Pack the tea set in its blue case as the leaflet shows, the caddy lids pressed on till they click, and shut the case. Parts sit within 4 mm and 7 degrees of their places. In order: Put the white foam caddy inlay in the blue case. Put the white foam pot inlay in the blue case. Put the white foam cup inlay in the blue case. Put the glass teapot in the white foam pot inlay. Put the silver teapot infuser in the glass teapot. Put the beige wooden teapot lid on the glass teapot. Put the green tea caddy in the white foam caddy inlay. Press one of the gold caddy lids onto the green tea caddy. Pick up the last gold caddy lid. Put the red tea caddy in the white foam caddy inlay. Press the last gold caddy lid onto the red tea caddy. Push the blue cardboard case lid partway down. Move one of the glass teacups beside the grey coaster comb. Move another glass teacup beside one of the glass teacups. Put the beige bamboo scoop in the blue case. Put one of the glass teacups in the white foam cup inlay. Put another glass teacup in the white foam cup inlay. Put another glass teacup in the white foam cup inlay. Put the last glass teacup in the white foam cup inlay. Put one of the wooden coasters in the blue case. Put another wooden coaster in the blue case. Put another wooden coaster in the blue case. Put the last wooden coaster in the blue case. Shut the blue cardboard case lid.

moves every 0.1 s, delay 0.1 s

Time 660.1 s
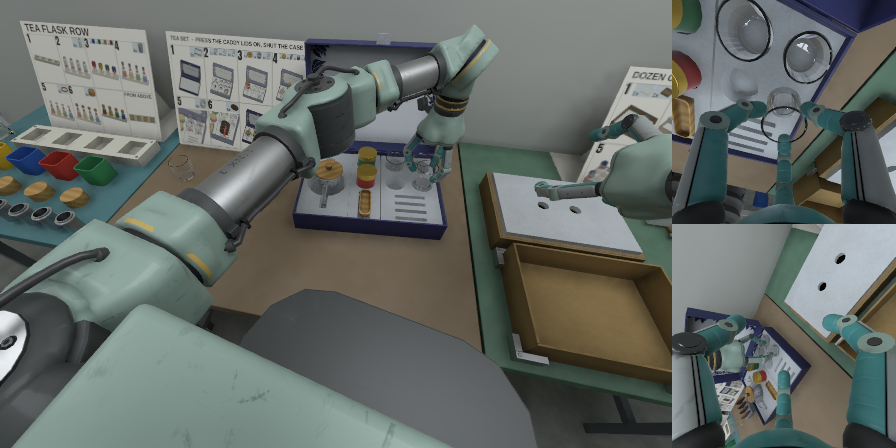C552 R596569323516563576484578439095t500444647i549528647m452528647e638524232 L557607371500600500570500571045t500530647i526485646m473485646e496552334 E522552

L498506499
L498506499
L498505499
L498505498
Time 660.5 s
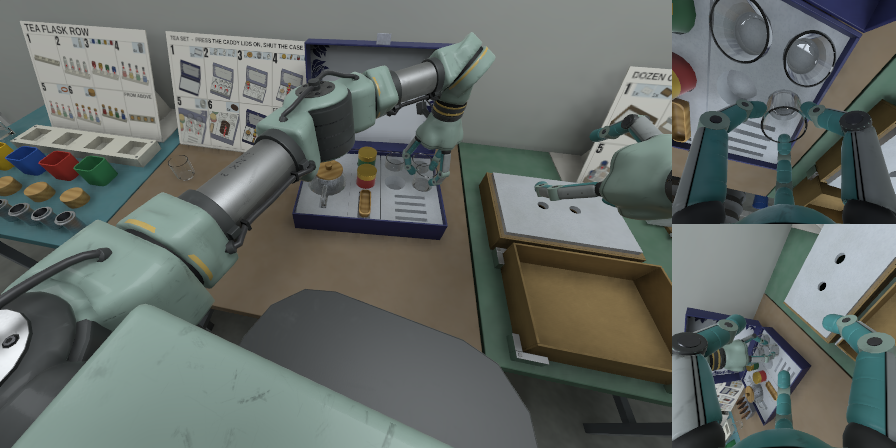C552 R596569323516563576484578439095t500444647i549528647m452528647e638524232 L557610371500600500570500571045t500530647i526485646m473485646e496554334 E522552

L499505498
L498506499
L498506499i491507497m510506496
L498506499
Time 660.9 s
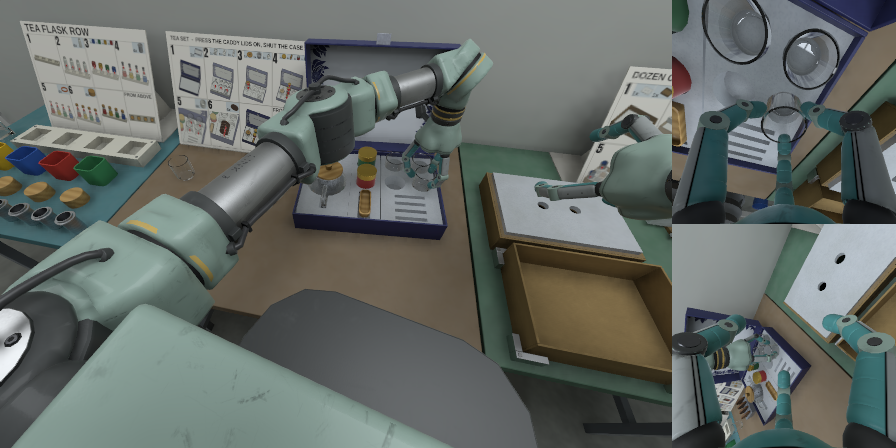C552 R596569323516563576484578439095t500444647i549528647m452528647e638524232 L557612371500600500570500571045t500530647i526485646m473485646e496555334 E522552

L498505498
L498504498
L498503498
L498502499
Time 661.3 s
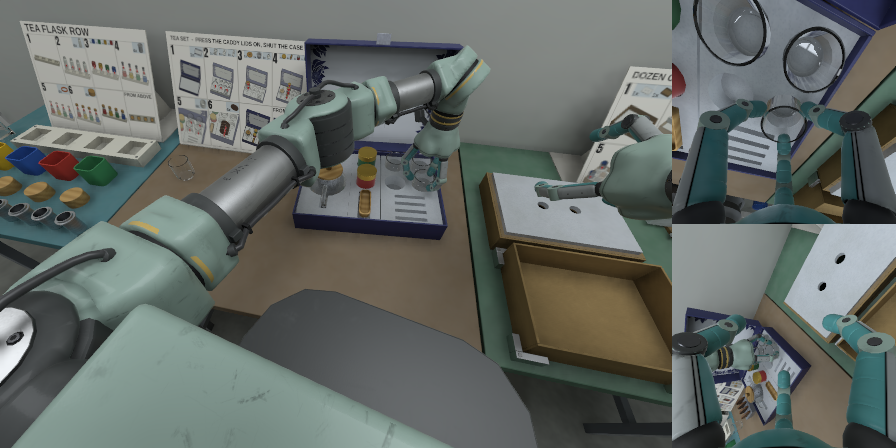C552 R596569323516563576484578439095t500444647i549528647m452528647e638524232 L557614371500600500570500571045t500530647i527485647m473485646e496557334 E522552

L498502499
L499501499
hold
hold
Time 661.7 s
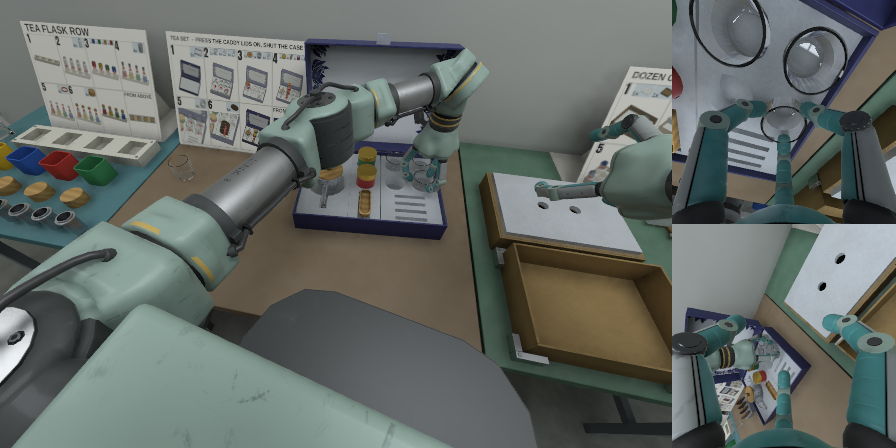C552 R596569323516563576484578439095t500444647i549528647m452528647e638524232 L557615371500600500570500571045t500530647i527485647m473484646e496557334 E522552

hold
L498500499t500494498i494504498m506504498
Lt500499500i499501500m501501500
Lt500501500i501500500m499500500
Lt500503500i502499500m498499500
Lt500504500i503498500m497498500
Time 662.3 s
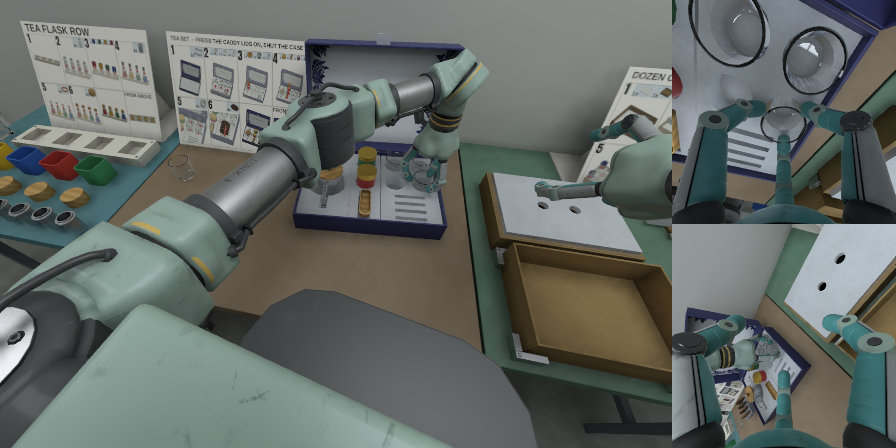C552 R596569323516563576484578439095t500444647i549528647m452528647e638524232 L557615371500600500570500571047t500530647i528484647m472484646e496557334 E522552

Lt500504500i503498500m497498500
Lt500504500m498499500
hold
hold
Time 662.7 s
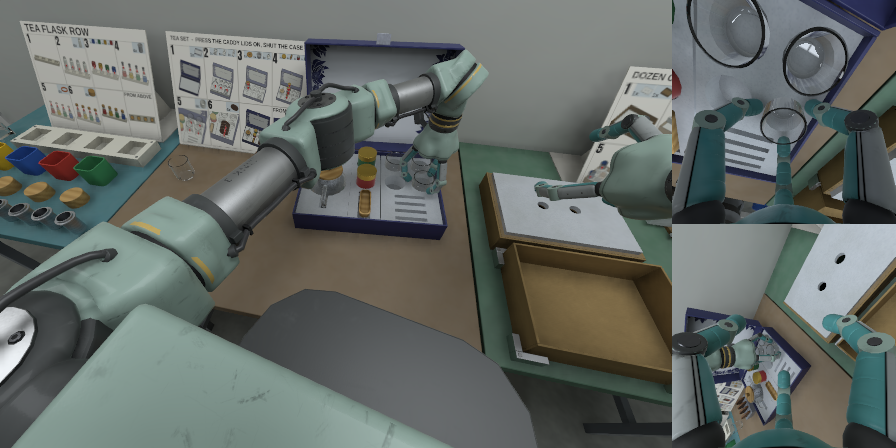C552 R596569323516563576484578439095t500444647i549528647m452528647e638524232 L557616371500600500570500571056t500536647i531482647m469482646e496558334 E522552

hold
L499487498
L498475498
L495460495
L490453491
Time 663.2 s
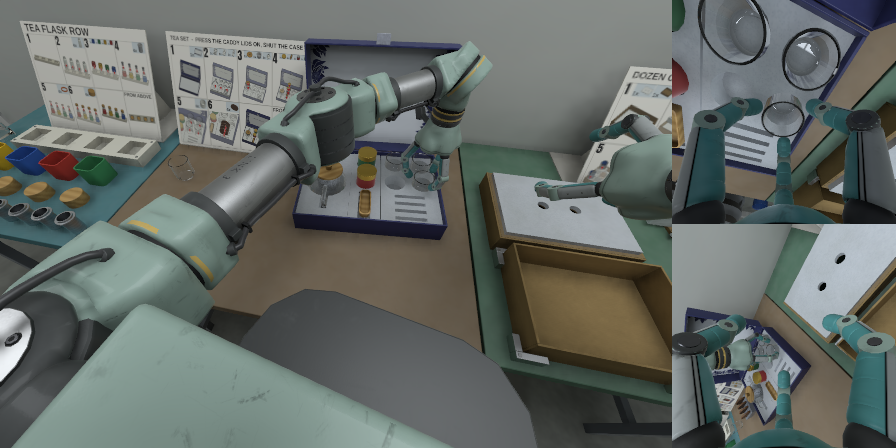C552 R596569323516563576484578439095t500444647i549528647m452528647e638524232 L557611371500600500570500571057t500537647i531482647m469482646e496556334 E522552

L481452484
L472457478
L463465475
L457471475e452492515
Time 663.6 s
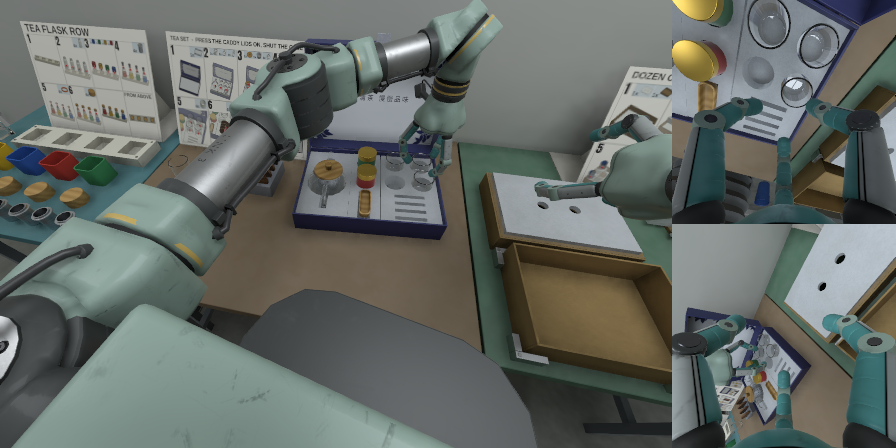C552 R596569323516563576484578439095t500444647i549528647m452528647e638524232 L551596366500600501570499571057t500537647i531482647m469482646e487547338 E522552

L451481480
L447489486
L444495491
L443498494
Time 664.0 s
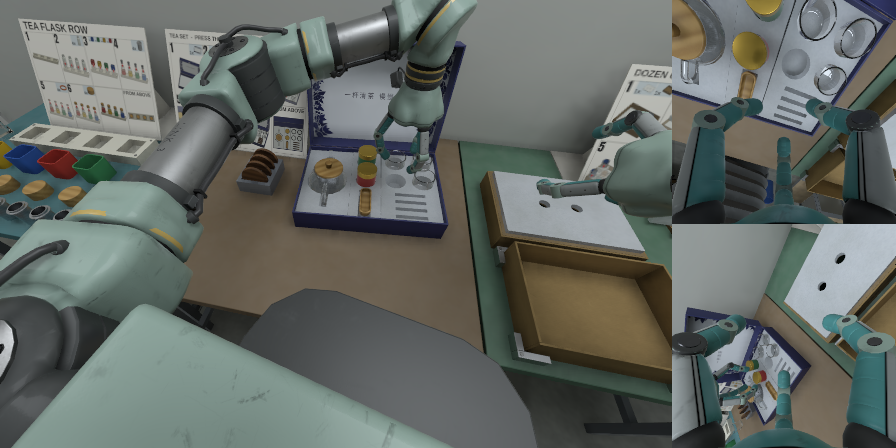C552 R596568323516563576484578439095t500444647i549528647m452528647e638523232 L535589360501600501570499571057t500537647i531482647m469482646e470544343 E522552

L442500494
L442500495
L442499494
L442499495e447505495
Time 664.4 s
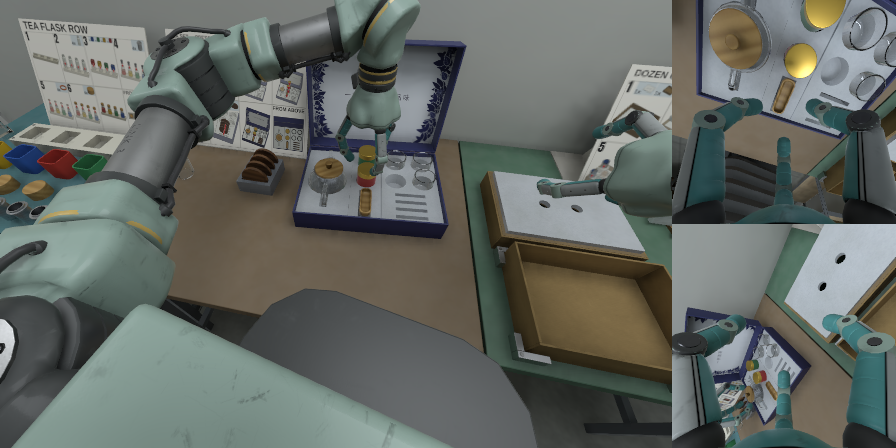C552 R596568323516563576484578439095t500444647i549528647m452528647e638523232 L516589358501600501570499571057t500537647i531482647m469482646e451545345 E522552

L442499495
L442499496499501501500
L443498500499503500500
L444498505499504500500
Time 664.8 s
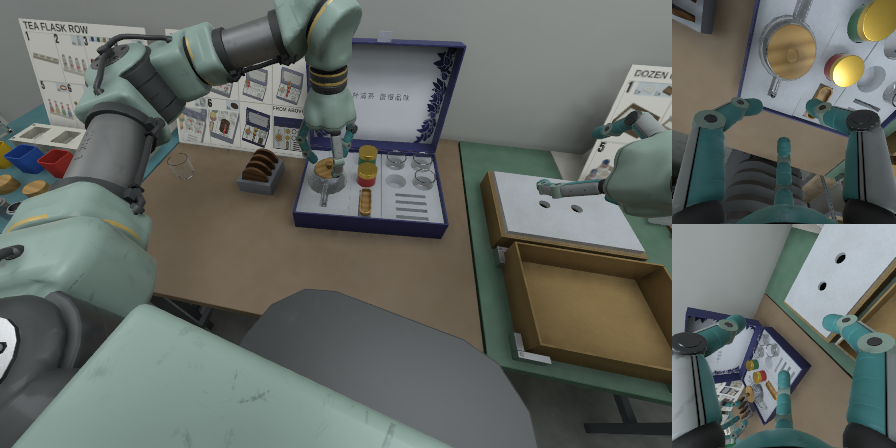C552 R596568323516563576484578439095t500444647i549528647m452528647e638523232 L497589357500600500571500571057t500537647i531482647m469482646e432546343 E522552

L444499511500506500500
L445499515500507501500
L445500516500508501500
L445499517500508500500
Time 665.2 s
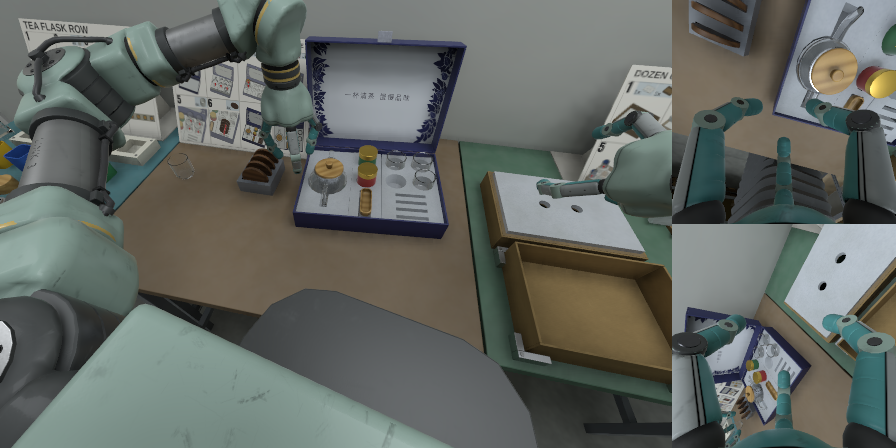C552 R596568323516563576484578439095t500444647i549528647m452528647e639523232 L479589361500600500576500565057t500537647i531482647m469482646e416545337 E522552

L445499518500508500500
L446498518500508500500
L446498518500508501500
L447498518500508501500
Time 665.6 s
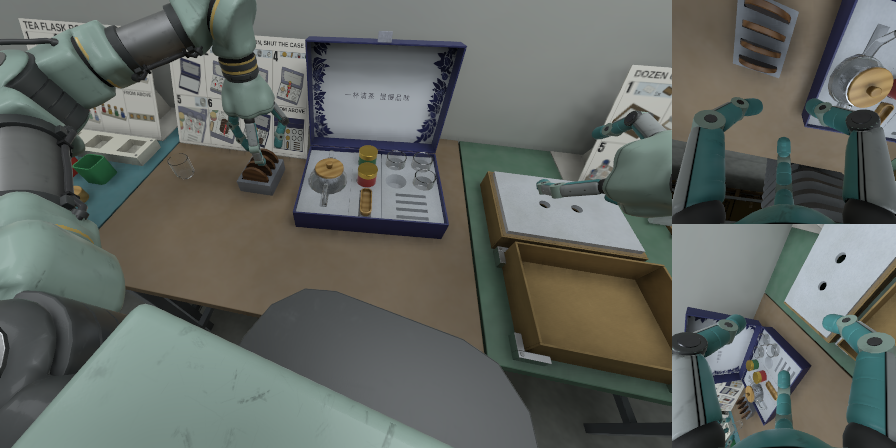C552 R596568323516563576484578439095t500444647i549528647m452528647e639523232 L460589367500600499581500558057t500537647i531482647m469482646e404544330 E522552

L447498518500508500500
L447499518500508500500
L447499518501508500500
L447499517501507501500
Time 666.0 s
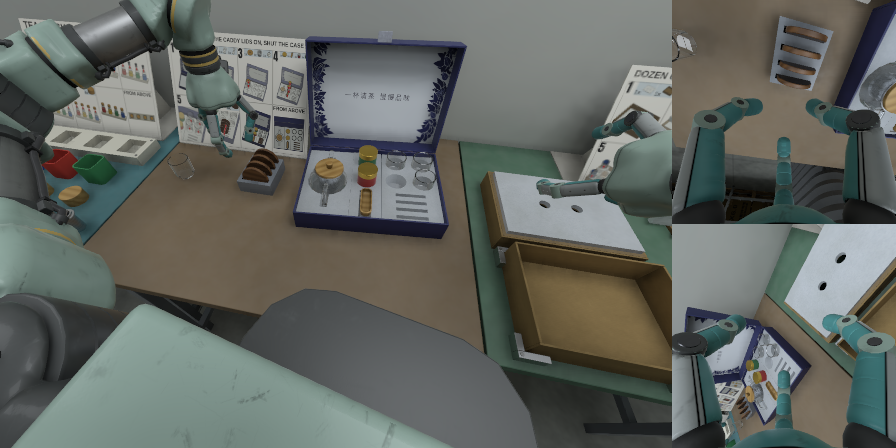C552 R596568323516563576484578439095t500444647i549528647m452528647e639523232 L442589374500600499587500550057t500537647i531482647m469482646e396543324 E522552

L447499517501506501500
L447500517500505501500
L447502518500504500500
L448503518
